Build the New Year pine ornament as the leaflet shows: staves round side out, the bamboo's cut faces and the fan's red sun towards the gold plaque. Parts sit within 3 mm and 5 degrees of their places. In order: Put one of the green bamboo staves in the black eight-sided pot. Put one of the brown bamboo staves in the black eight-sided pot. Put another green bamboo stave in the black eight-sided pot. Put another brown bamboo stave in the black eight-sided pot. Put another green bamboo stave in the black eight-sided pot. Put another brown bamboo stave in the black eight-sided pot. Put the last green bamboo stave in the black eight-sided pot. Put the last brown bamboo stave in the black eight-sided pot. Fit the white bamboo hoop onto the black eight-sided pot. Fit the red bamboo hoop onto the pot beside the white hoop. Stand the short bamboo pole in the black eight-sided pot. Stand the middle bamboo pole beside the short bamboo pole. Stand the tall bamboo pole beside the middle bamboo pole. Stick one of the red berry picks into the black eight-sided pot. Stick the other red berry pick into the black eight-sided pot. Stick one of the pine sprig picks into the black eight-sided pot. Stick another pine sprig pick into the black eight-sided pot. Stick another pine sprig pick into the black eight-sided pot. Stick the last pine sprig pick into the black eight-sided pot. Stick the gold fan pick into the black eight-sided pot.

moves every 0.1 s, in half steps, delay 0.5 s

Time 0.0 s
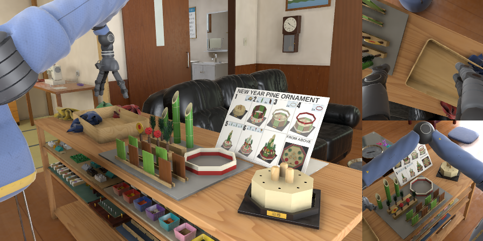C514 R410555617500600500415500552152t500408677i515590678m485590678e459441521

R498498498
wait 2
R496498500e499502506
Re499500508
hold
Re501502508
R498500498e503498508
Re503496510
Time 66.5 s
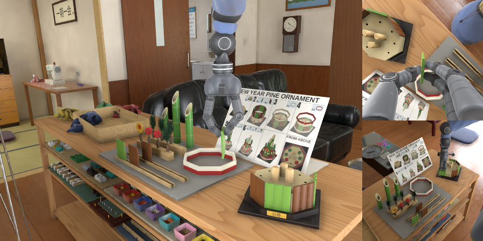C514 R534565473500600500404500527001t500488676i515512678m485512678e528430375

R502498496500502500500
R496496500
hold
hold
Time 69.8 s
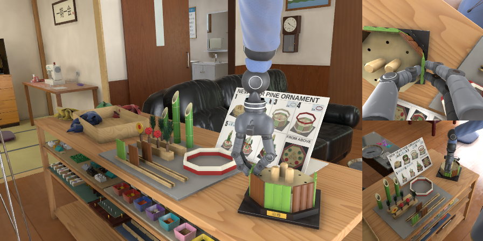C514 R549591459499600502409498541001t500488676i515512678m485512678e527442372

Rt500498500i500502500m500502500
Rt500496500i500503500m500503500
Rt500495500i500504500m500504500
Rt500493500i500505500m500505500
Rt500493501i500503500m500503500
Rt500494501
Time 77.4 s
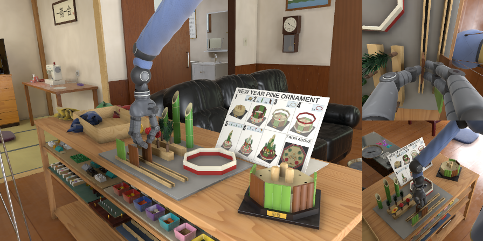C514 R460590532500600500425500434001t500488676i515512678m485512678e514451456

R603478437500558500500e538486386
R605480435500558500500e532482389
R603480439498558500500
R603478439498558500500
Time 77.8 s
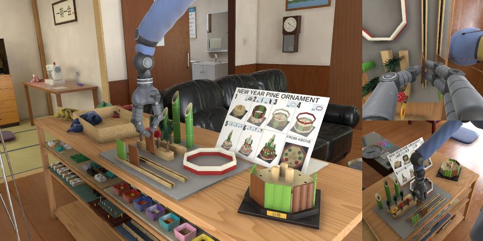C514 R465578529500600500418500442001t500488676i515512678m485512678e518443452

R603478439500558500500
R603478437500558498500e513488398
R603478437500558498500e508486411
R603478439498558498500e505490417
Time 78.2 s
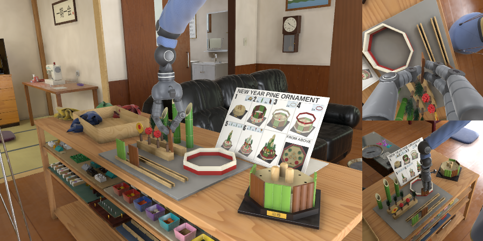C514 R490572514500600500401500485001t500488676i515512678m485512678e527439426

R605478437498558500500e503488415
R603480437500558500500e499494422
R603478437500558498500e498494426
R603480437500558498500e496494434
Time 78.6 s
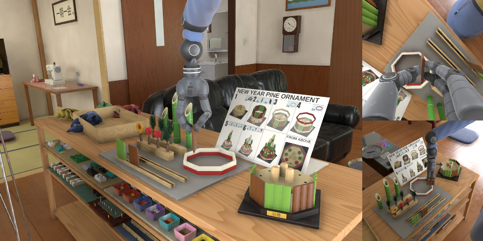C514 R512568501500600500404500528001t500488676i515512678m485512678e529436406

R601480439500558498500e497492446
R597478441500556498500
R582492451498546498500
R565506460498536498500
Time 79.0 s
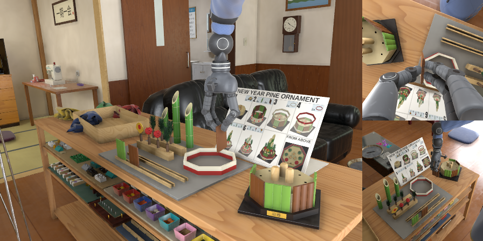C514 R535564488499600500424499565001t500488676i515512678m485512678e530434390

R536520479500522498500
R513524489
R500514496500502498500
R496502500
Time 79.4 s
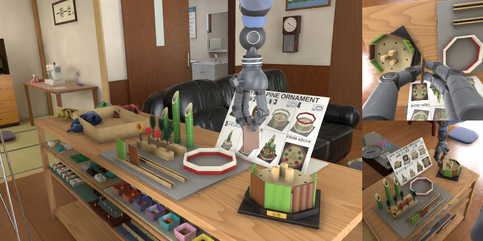C514 R556561476500600500455500589001t500488676i515512678m485512678e529433381

hold
hold
hold
hold
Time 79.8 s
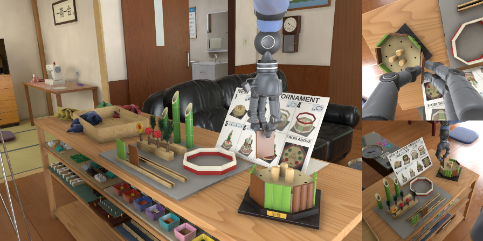C514 R561566473500600500465500593001t500488676i515512678m485512678e529435380

hold
R494496503
hold
hold
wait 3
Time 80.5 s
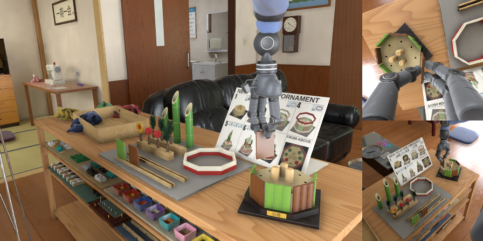C514 R561566473500600500465500594001t500488676i515512678m485512678e529436380

hold
R497504494506500501500
R499514490512500503500
R499532488512500503500
R500548496
R498558498498500498500e500524520
R498558498494500497500
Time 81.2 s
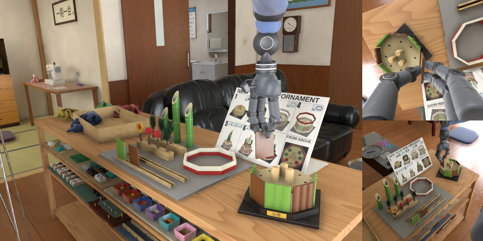C514 R561566473500600500465500594001t500488676i515512678m485512678e529436380

R498548498492500497500
R497538494492500497500
R496526498496500496500
R498522498
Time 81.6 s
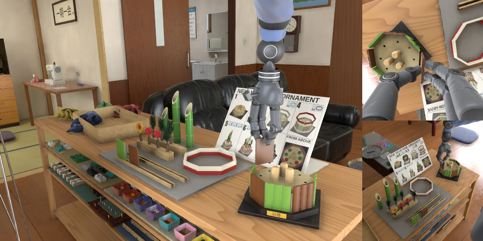C514 R561572472498600506464493593001t500488676i515512678m485512678e528439375

R498520498
R498518500504500500500
R498516500506500501500
R498514498506500501500
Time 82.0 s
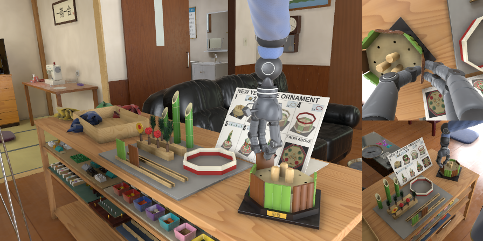C514 R561585471500600501464499593001t500488676i515512678m485512678e528444383

R496506500506500501500
hold
Rt500513495i500488495m500488495
hold
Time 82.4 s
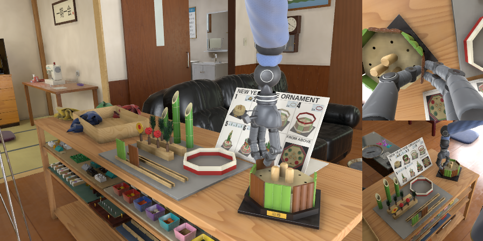C514 R561589471500600501465499594001t500488676i515512678m485512678e527447383

Rt500510496i500491496m500491496
Rt500504499i500497499m500497499
Rt500499500i500501500m500501500
Rt500498500i500502500m500502500
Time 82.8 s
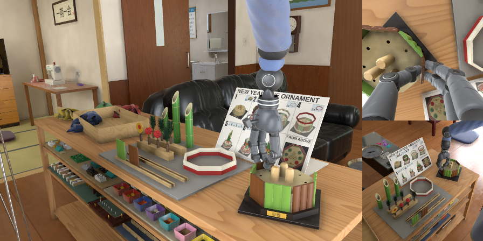C514 R561591471499600505465495593001t500488676i515512678m485512678e527448381

R498500498t500496500i500503500m500503500
Rt500495500i500504500m500504500
Rt500493500i500504499m500505499
Rt500492501i500503500m500503500
Rt500492501
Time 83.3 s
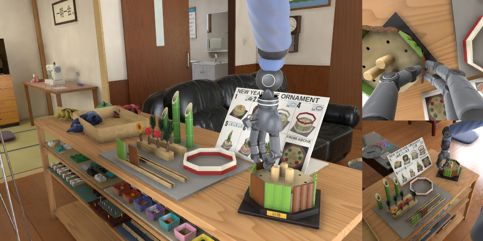C514 R561591471499600505465495593003t500488676i515513678m485513678e527448381

hold
Rt500494502
hold
hold
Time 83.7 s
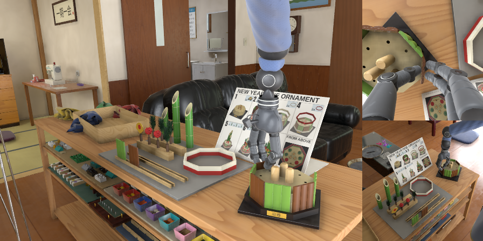C514 R561591471499600505465495593011t500484675i515518678m485518678e527448381

R498476500
R494450503t500494502i500502500m500502500
R471432515500490500500t500499500e505466492
R444434529498478500500t500502500
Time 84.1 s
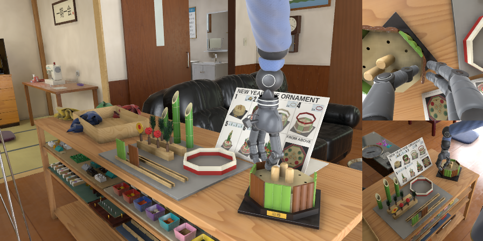C514 R561591471499600505465495593016t500480676i515519678m485519678e527448381

R414456548498464500500t500503499
R393484560498454500500
R381500565498450500500e504506548
R379502567498450500500e505500560
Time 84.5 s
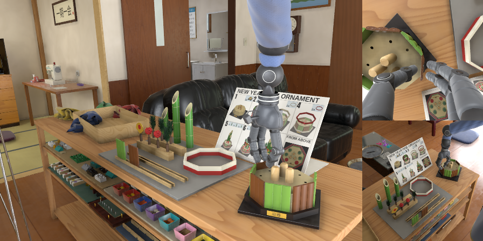C514 R561585471499600505464495593022t500475678i515519678m485519678e528443379

R379502567498450500500
R381502565498450500500
R381502563500450500500
R381502563500450500500e498506570
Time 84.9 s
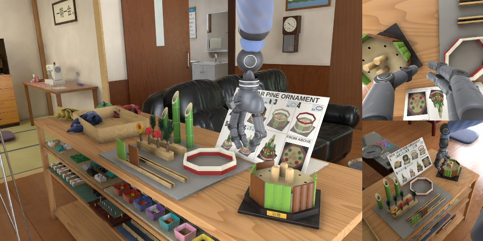C514 R545578479499600504444496582021t500477677i515521678m485521678e528441382

R381500563500450500500e495504583
R381500565500450500500e492506587
R381502565498450500500
R381502563498450500500
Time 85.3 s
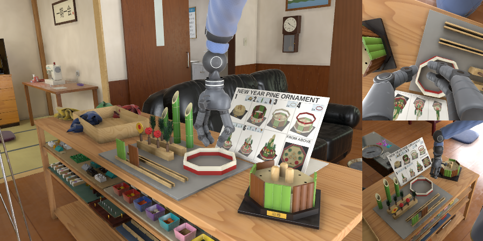C514 R518579494498600502415497553020t500478677i515521678m485521678e529443400

R381500563500452500500e476512598
R381500563500452500500e473508601
R379500565500450498500e467508605
R379502565500450498500e461512606
